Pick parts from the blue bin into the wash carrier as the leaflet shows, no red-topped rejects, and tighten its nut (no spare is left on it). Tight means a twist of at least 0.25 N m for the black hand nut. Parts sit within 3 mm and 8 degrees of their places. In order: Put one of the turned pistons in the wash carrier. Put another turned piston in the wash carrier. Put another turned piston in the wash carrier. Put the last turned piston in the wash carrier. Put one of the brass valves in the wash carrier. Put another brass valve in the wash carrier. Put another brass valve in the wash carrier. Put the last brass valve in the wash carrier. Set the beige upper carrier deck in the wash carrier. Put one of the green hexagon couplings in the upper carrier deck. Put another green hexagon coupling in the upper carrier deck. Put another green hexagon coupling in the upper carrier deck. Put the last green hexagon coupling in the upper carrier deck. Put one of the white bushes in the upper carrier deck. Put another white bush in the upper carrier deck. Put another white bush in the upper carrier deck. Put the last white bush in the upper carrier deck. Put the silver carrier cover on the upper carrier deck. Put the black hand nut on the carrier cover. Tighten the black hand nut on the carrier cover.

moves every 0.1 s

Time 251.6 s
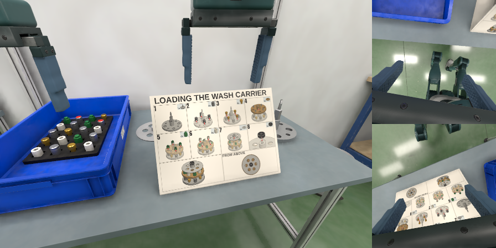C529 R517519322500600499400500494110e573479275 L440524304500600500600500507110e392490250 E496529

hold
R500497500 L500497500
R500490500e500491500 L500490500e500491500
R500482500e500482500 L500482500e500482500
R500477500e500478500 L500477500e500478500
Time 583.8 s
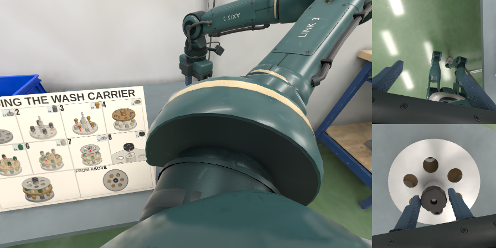C542 R509579377500600499570499428052e565505332 L407520201500600500530500595110e439485137 E428542

R501500500500441499500
R500500500500441500500e505514503
R500500500500441500500
R500500500500441499500
R500500500500441499500e504513503
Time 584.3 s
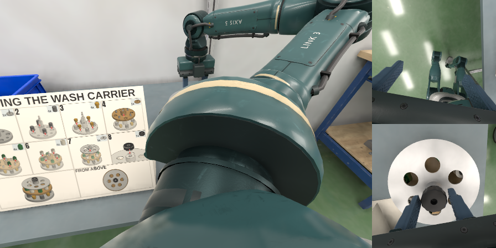C542 R509579377500600499595500532052e568512333 L407520201500600500530500595110e439485137 E428542

R500500500500442499500
R500500500500441500500
R500500500499441500500e503511502
R500500500500441499500
R500500501500441499500
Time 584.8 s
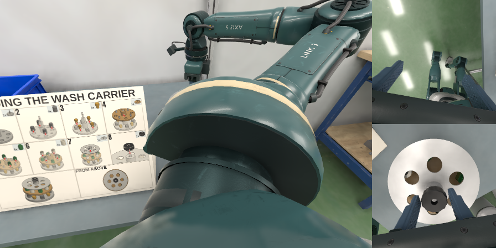C542 R509580377500600499513501599052e570518334 L407520201500600500530500595110e439485137 E428542

R500500500500441499500e502511502
R500500500500441500500
R500500500500441499500
R500500500500441499500
R500500500499441499500e501509502
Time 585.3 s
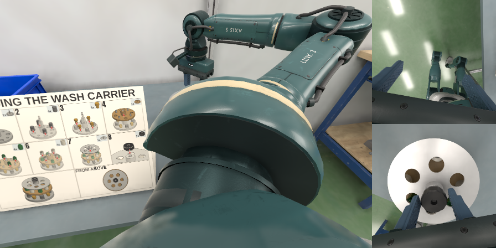C542 R509579377500600499416501554052e571522335 L407520201500600500530500595110e439485137 E428542

R500500500499442499500
R500500500500442500500
R500500500500441500500e501507501
R500500500500445499460
R500500500500466499460
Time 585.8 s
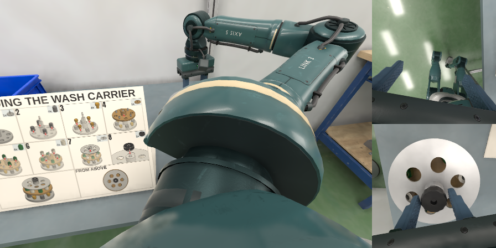C542 R509580377500600499413500451049e571527336 L407520201500600500530500595110e439485137 E428542

R500500500500488500460
R500500500500498500460
R500500500500504500490
R500500500500525501490e499499500
R500500500500548501490
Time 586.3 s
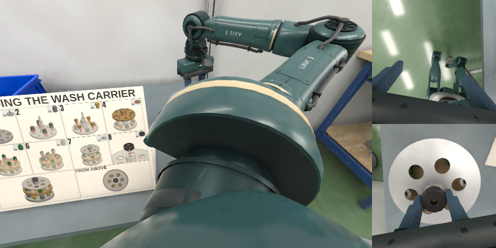C542 R509580377501600499411500455041e571526336 L407520201500600500530500595110e439485137 E428542

R500500500500558501500e500496499
R500500500500558501500
R500500500501559501500
R500500500501559501500e501494497
R500500500501559501500
